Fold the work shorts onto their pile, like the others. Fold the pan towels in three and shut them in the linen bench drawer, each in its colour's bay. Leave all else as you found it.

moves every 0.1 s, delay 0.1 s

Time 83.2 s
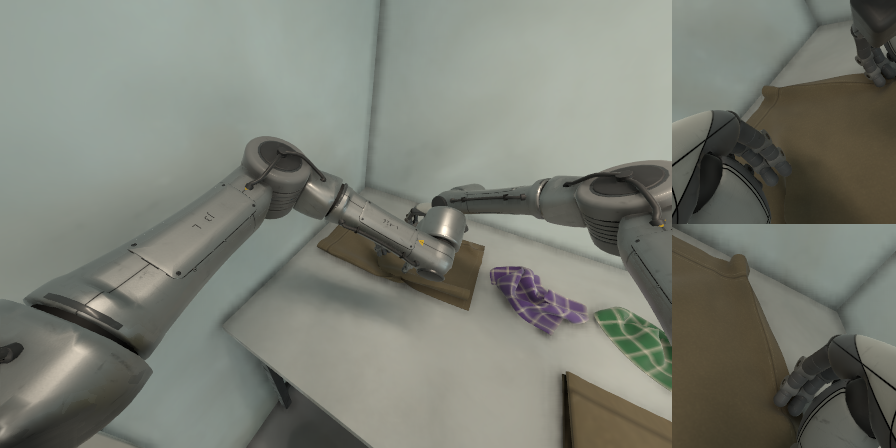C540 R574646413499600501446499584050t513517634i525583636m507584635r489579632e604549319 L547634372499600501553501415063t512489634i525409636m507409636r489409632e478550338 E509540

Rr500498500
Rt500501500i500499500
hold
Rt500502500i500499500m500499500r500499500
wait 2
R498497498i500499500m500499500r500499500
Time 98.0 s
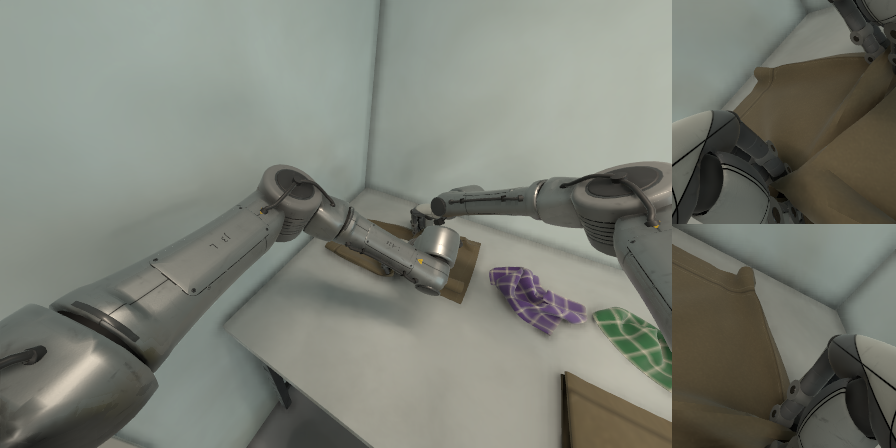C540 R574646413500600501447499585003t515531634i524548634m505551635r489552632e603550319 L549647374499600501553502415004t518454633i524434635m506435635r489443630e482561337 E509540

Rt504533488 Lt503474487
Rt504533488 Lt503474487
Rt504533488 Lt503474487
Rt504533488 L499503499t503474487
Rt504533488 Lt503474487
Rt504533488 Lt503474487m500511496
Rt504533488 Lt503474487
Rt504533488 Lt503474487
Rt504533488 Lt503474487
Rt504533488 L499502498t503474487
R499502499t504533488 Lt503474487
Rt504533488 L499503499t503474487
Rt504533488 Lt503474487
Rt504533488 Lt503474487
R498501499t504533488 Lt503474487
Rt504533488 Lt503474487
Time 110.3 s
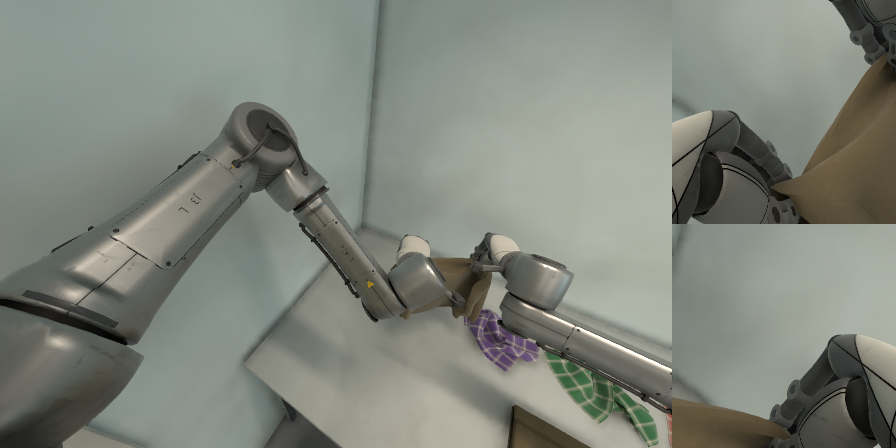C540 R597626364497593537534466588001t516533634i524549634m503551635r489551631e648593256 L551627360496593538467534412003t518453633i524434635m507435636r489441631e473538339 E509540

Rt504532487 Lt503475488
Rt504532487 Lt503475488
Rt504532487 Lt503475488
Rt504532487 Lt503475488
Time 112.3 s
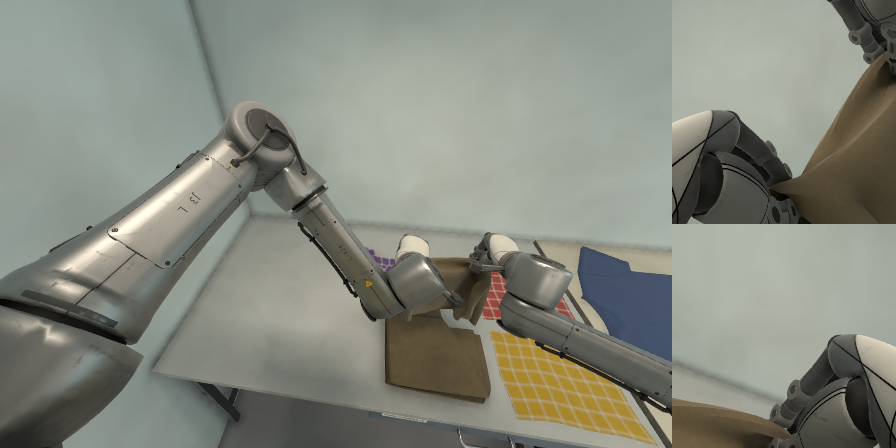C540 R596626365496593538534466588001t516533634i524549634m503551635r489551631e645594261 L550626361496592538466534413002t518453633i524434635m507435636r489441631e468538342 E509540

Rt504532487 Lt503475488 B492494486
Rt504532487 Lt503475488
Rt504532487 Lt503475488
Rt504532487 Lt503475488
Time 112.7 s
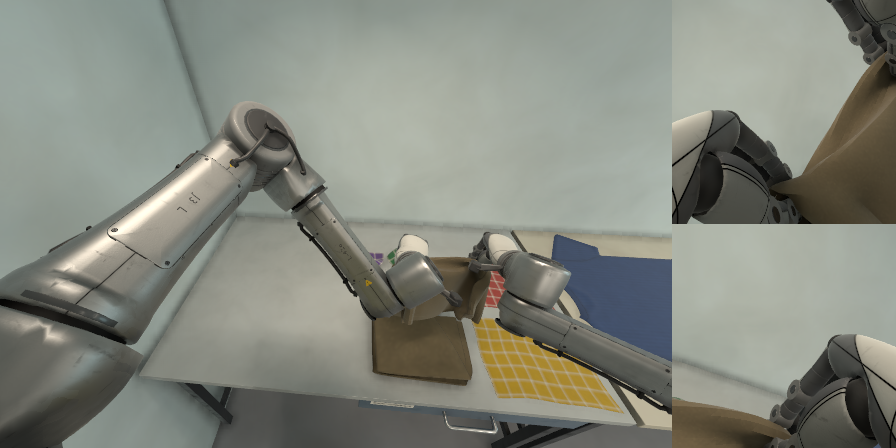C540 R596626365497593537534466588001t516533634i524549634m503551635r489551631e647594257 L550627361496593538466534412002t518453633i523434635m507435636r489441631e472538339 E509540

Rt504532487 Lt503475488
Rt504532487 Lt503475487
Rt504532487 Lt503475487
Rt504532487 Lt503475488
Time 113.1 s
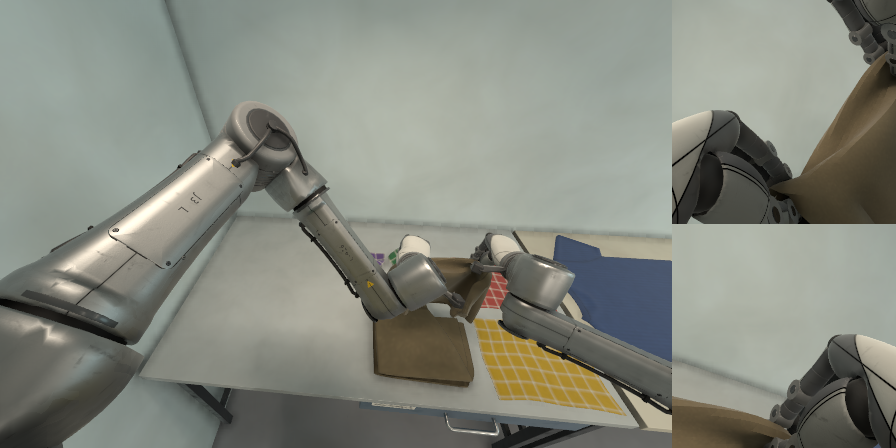C540 R597625364497593538534466588001t516533634i524549634m503551635r489551631e647593256 L551626360496592538466534413002t518453633i523434635m507435636r489441631e473538340 E509540

Rt504532487 Lt503475488
Rt504532487 Lt503475488
Rt504532487 Lt503475488
Rt504532487 Lt503475488
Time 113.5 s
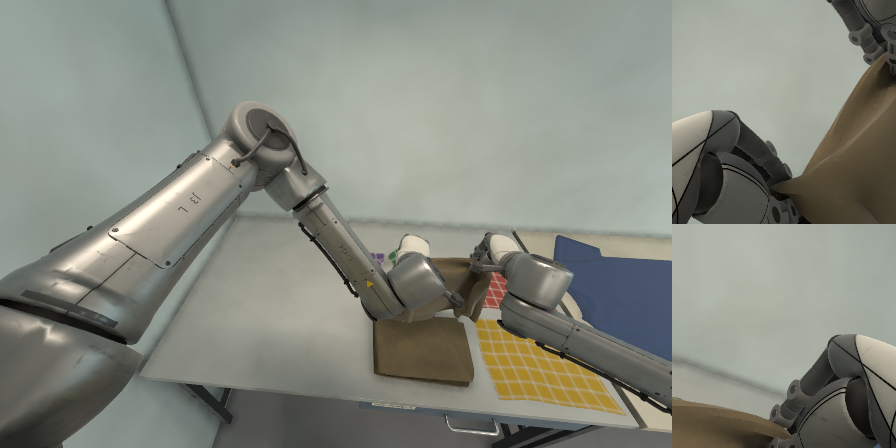C540 R597626364497593537534466588001t516533634i524549634m503551635r489551631e648593256 L551627360496593538466534413002t518453633i523434635m507435636r489441631e473538339 E509540

Rt504532487 Lt503475488 E491505
Rt504532487 Lt503475487 E468518
Rt504532487 Lt503475487 E437535
Rt504532487 Lt503475488 E414547
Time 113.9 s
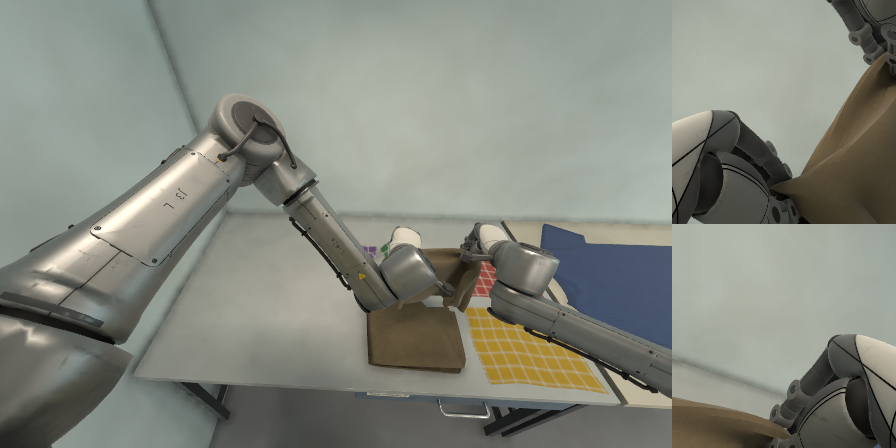C542 R587625371494593537528466590001t516533634i524549634m503551635r489551631e645593266 L542626363493592538472534410002t518453633i523434635m507435636r489441631e465537337 E505542

Rt504532487 Lt503475488 E410549
Rt504532487 Lt503475488 E430539
Rt504532487 Lt503475488
Rt504532487 Lt503475488
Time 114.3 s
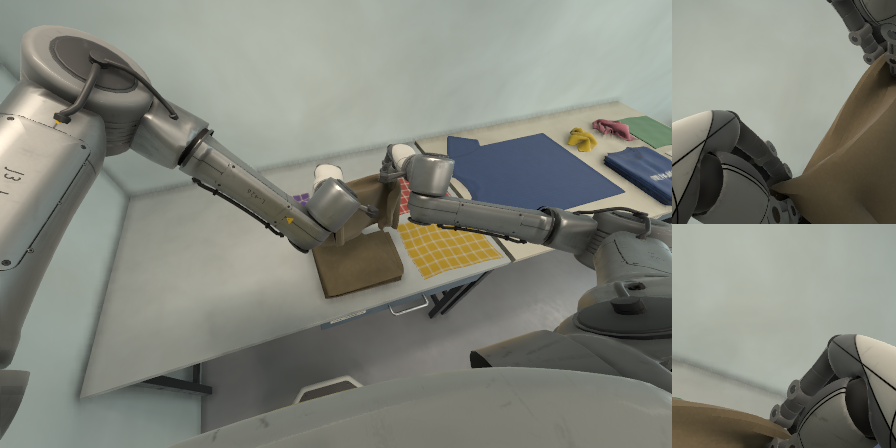C553 R535621393482593533496466594001t516533634i524549634m503551635r489551631e625589314 L495622370481592533504534406002t518453633i523434635m507435636r489441631e431534320 E485553

Rt504532487 Lt503475487
Rt504532487 Lt503475487
Rt504532487 Lt503475488
Rt504532487 Lt503475488
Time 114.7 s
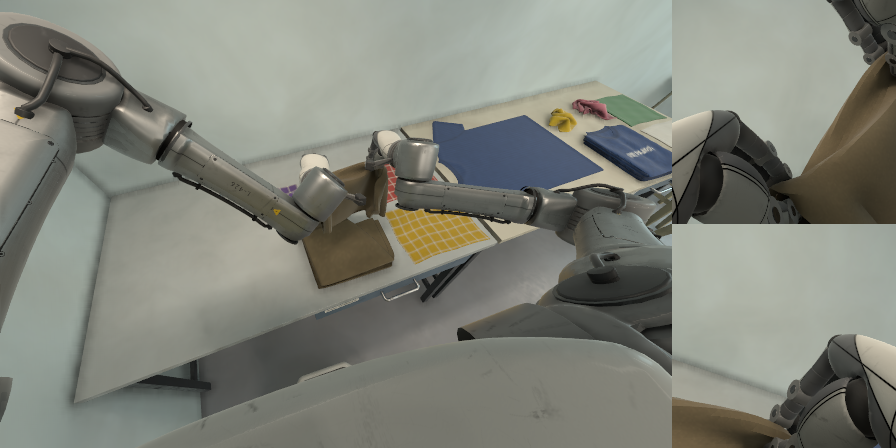C554 R529621394481593532492466594001t516533634i524549634m503551635r489551631e622589319 L490622370480592532507534406002t518453633i524434635m507435636r489441631e428533317 E483554

Rt504532487 Lt503475488
Rt504532487 Lt503475488
Rt504532487 Lt503475488
Rt504532487 Lt503475487
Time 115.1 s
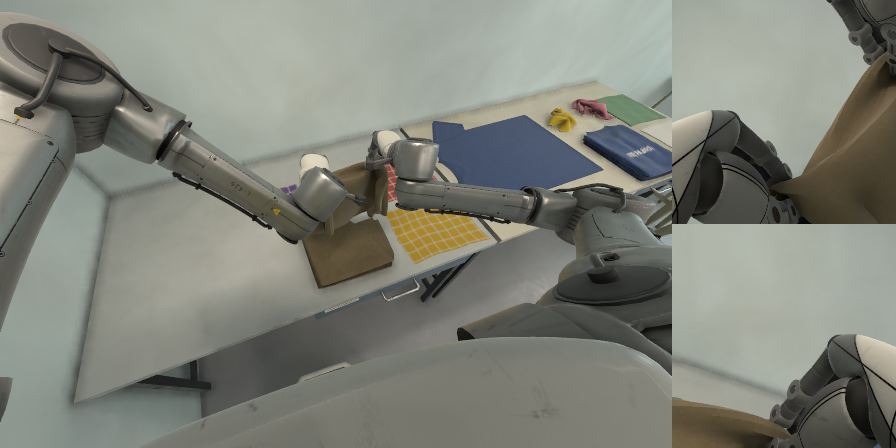C554 R529621394481593532492466594001t516533634i524549634m503551635r489551631e622589319 L490622370480592532507534406002t518453633i523434635m507435636r489441631e428533317 E483554

Rt504532487 Lt503475487
Rt504532487 Lt503475488
Rt504532487 Lt503475488
Rt504532487 Lt503475488
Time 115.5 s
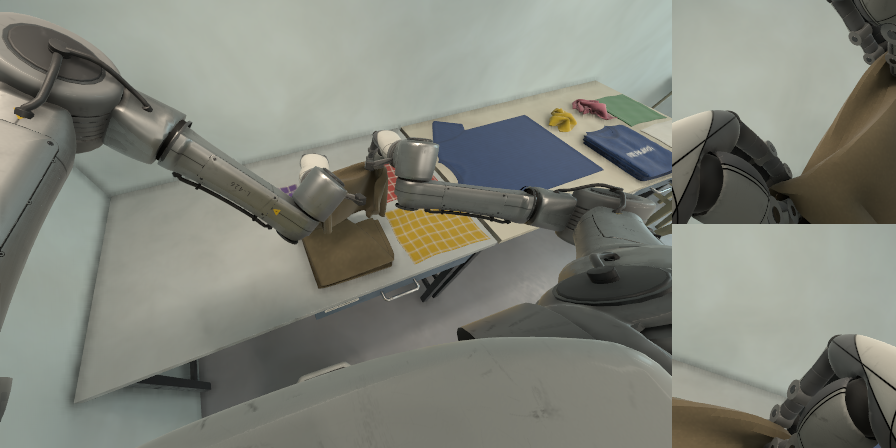C554 R529621394481593532492466594001t516533634i524549634m503551635r489551631e622589319 L490622370480592532507534406002t518453633i523434635m507435636r489441631e428533317 E483554

Rt504532487 Lt503475488
Rt504532487 Lt503475488
Rt504532487 Lt503475487
Rt504532487 Lt503475487
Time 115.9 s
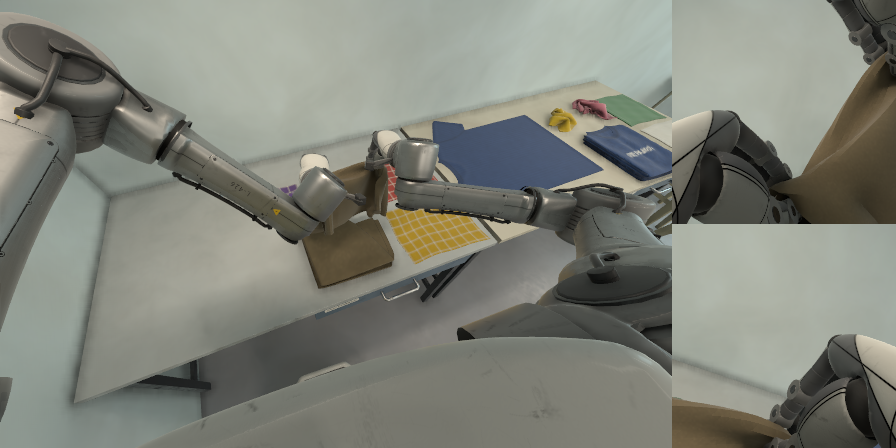C554 R529621394481593532492466594001t516533634i524549634m503551635r489551631e622589319 L490622370480592532507534406002t518453633i523434635m507435636r489441631e428533317 E483554

Rt504532487 Lt503475488
Rt504532487 Lt503475488
Rt504532487 Lt503475488
Rt504532487 Lt503475488
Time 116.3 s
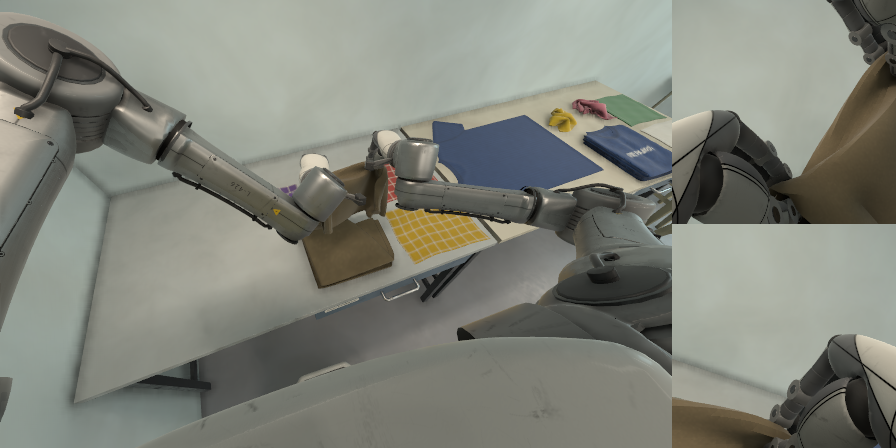C554 R529621394481593532492466594001t516533634i524549634m503551635r489551631e622589319 L490622370480592532507534406002t518453633i523434635m507435636r489441631e428533317 E483554

Rt504532487 Lt503475488
Rt504532487 Lt503475487
Rt504532487 Lt503475487
Rt504532487 Lt503475488
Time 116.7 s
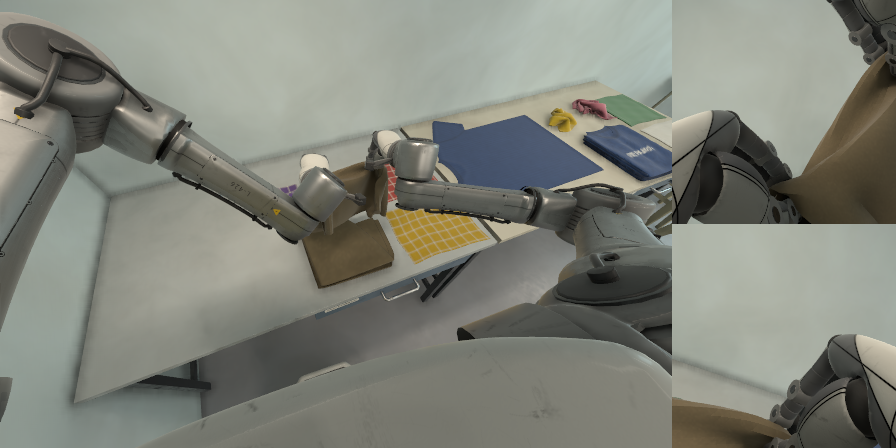C554 R529621394481593532492466594001t516533634i524549634m503551635r489551631e622589319 L490622370480592532507534406002t518453633i523434635m507435636r489441631e428533317 E483554

Rt504532487 Lt503475488
Rt504532487 Lt503475488
Rt504532487 Lt503475488
Rt504532487 Lt503475488e495510500
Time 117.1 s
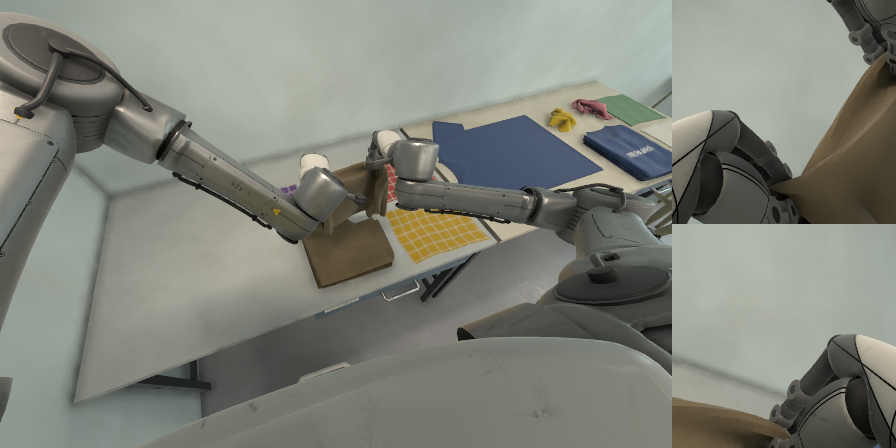C554 R529621394481593532492466594001t516533634i524549634m503551635r489551631e622589319 L490622370480592532507534406002t518453633i523434635m507435636r489441631e428533317 E483554

Rt504532487 L500499498t503475487e483527499
Rt504532487 Lt503475487e479541497
Rt504532487 Lt503475488e477547494
Rt504532487 Lt503475488e480549492
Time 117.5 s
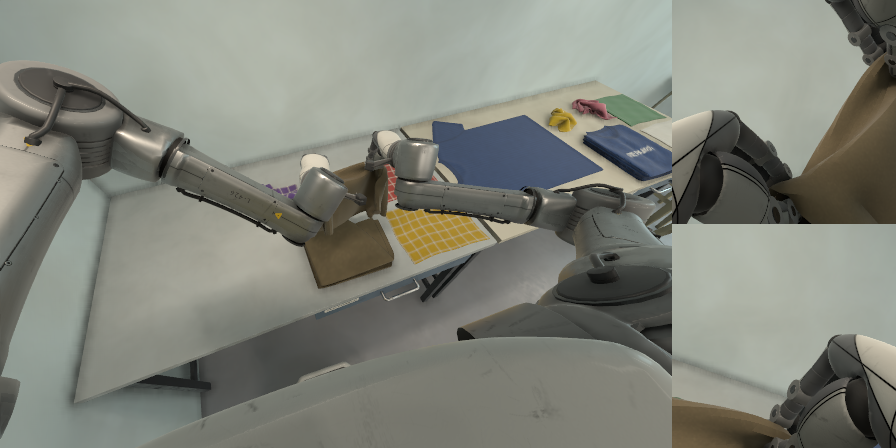C554 R529621394481593532492466594001t516533634i524549634m503551635r489551631e622589319 L490622370480593532507534406002t518453633i523434635m507435636r489441631e420548316 E483554

Rt504532487 Lt503475488e484550490
Rt504532487 Lt503475488e490549489
Rt504532487 Lt503475488e492544488
Rt504532487 L499499498t503475487
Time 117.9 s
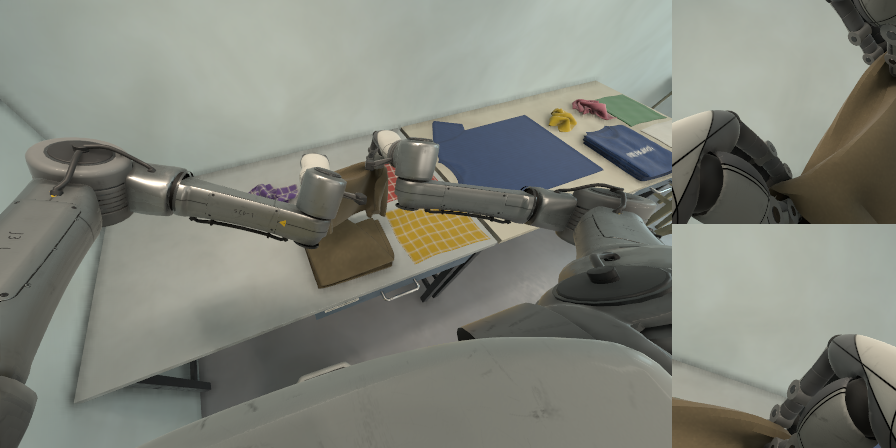C554 R529621394481593532492466594001t516533634i524549634m503551635r489551631e622589319 L490622370480593532508534406002t518453633i523434635m507435636r489441631e416563312 E483554

Rt504532487 Lt503475487
Rt504532487 Lt503475488
Rt504532487 Lt503475488
Rt504532487 Lt503475488
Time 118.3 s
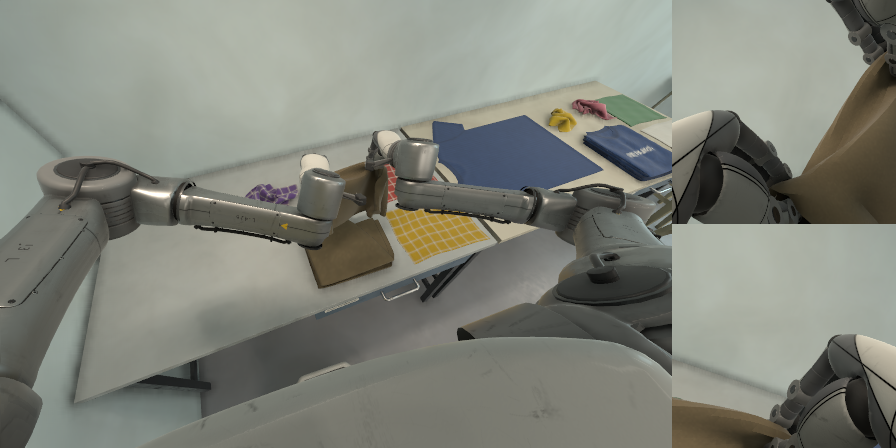C554 R529621394481593532492466594001t516533634i524549634m503551635r489551631e622589319 L490622370480593532507534406002t518453633i523434635m507435636r489441631e415570311 E483554

Rt504532487 Lt503475488
Rt504532487 Lt503475488
Rt504532487 Lt503475487
Rt504532487 Lt503475487
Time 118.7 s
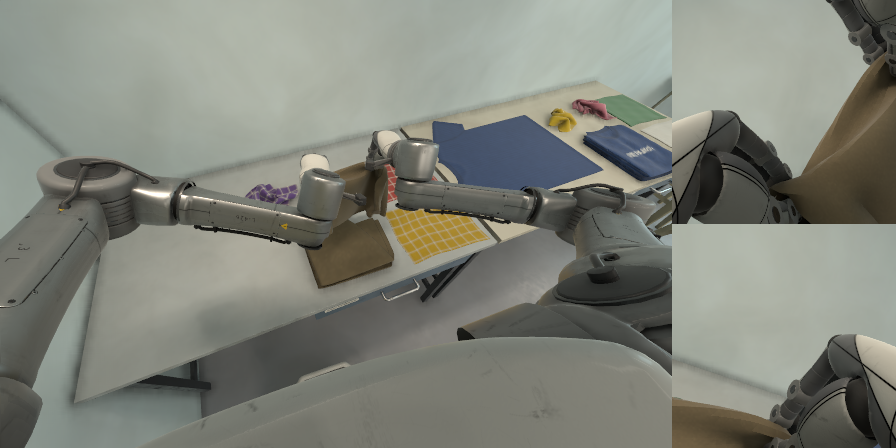C554 R529621394481593532492466594001t516533634i524549634m503551635r489551631e622589319 L490622370480592532507534406002t518453633i523434635m507435636r489441631e415569311 E483554

R499498500t504532487 L498498501t503475488
R498499502501501500500t504532487 L496498503501501500500t503475488
R496499504t504532487 L494499506t503475488
R495498505501502500500t504532487 L493500509501502500500t503475488
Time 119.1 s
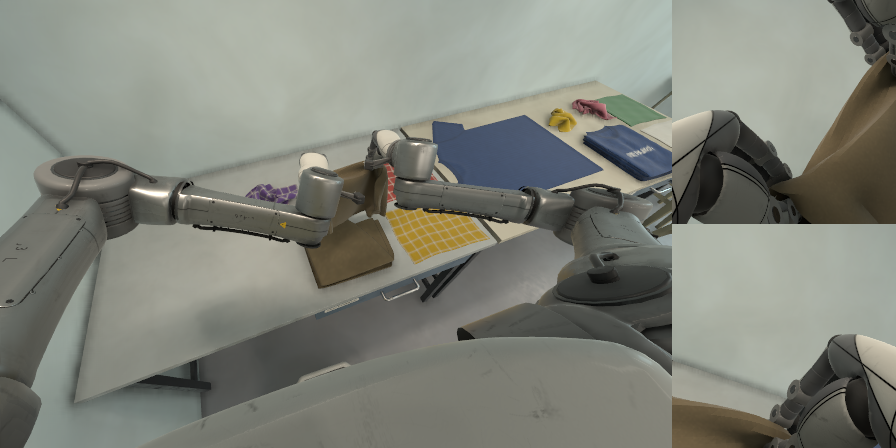C554 R528621395481592533493465594001t516533634i524549634m503551635r489551631e621589319 L489622371480592533507535407002t518453633i523434635m507435636r489441631e414569311 E483554

R494498507501502501500t504532487 L492500511501502501500t503475488
R494499508501502501500t504532487 L491500512501502501500t503475487
R494499508501503501500t504532487 L491500512501503500500t503475487
R494500508502503500500t504532487 L492500512502503500500t503475488
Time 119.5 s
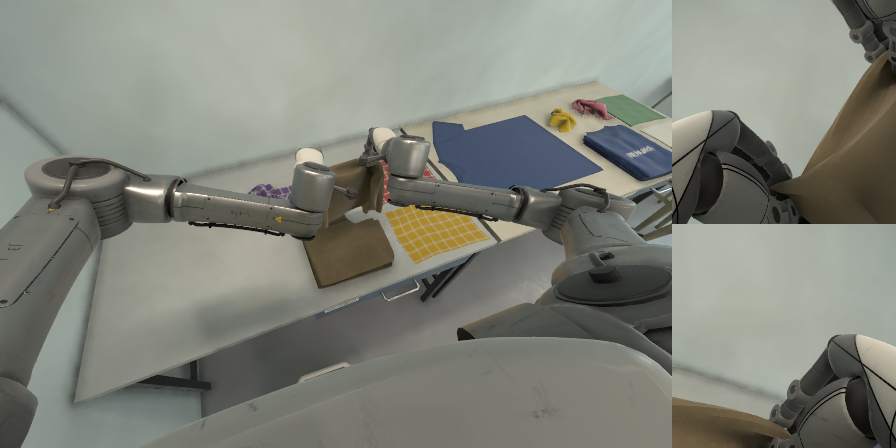C554 R526621399481592534496464593001t516533634i524549634m503551635r489551631e618591321 L486622377480592534504536407002t518453633i523434635m507435636r489441631e413569310 E483554

R494501508502502500500t504532487 L492500511502502501500t503475488
R494501508502502501500t504532487 L492500511501502501500t503475488
R494501507502503501500t504532487 L492501510501503500500t503475488
R494502506t504532487 L492502509502503500500t503475488
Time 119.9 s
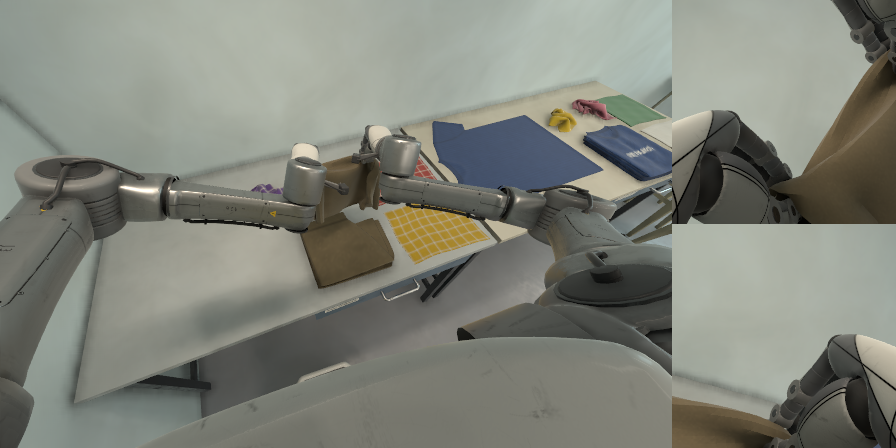C554 R523623403481591537500462592001t516533634i524549634m503551635r489551631e613595323 L482623383481591537499538407002t518453633i523434635m507435636r489441631e410568309 E483554

R494503506501502500500t504532487 L492503509502503500500t503475487e496498499
R495503506501503501500t504532487 L492502509t503475487
R496503506502503501500t504532487 L493502508501502501500t503475488
R496503506502503500500t504532487e491503505 L494503508502503501500t503475488
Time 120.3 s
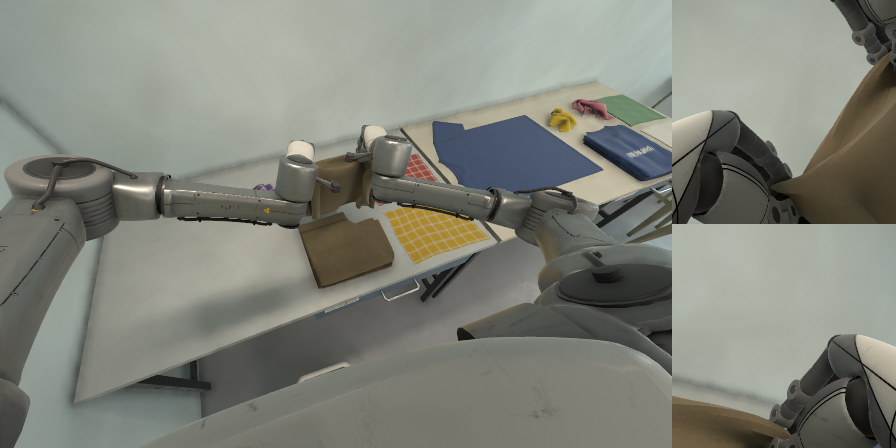C554 R522624406482590539504461592001t516533634i524549634m503551635r489551631e610597324 L480625387481590539497539408002t518453633i524434635m507435636r489441631e409567308 E483554

R495504505502502500500t504532487 L494504508t503475488
R494506505502502501500t504532487 L493506509502502500500t503475487
R494509504502502501500t504532487 L493508509503502501500t503475487
R495510504503502501500t504532487 L493510509503502501500t503475488
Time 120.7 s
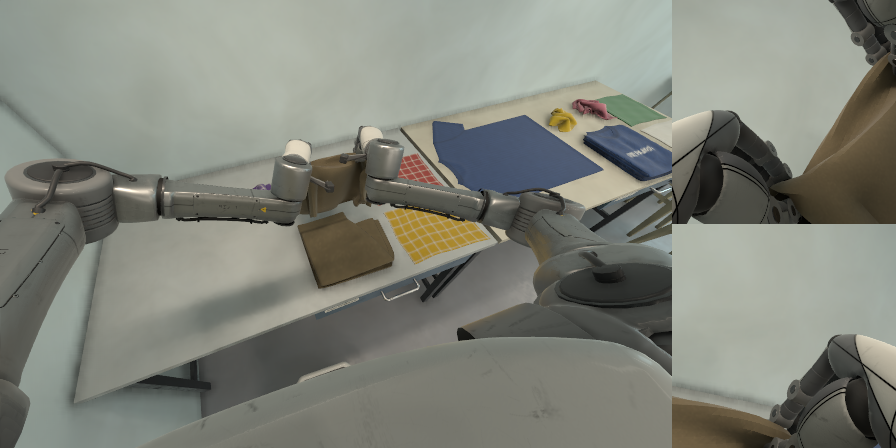C554 R520627409482589542507459591001t516533634i524549634m503551635r489551631e606599325 L477627392481589542493541409002t518453633i523434635m507435636r489441631e408568308 E483554

R496511504503502501500t504532487 L494512507503502501500t503475488
R496512503503502501500t504532487 L495513506503502500500t503475488e502508498
R497512502503502501500t504532487 L496513503503502500500t503475487
R498511499t504532487 L497512500502502501500t503475487
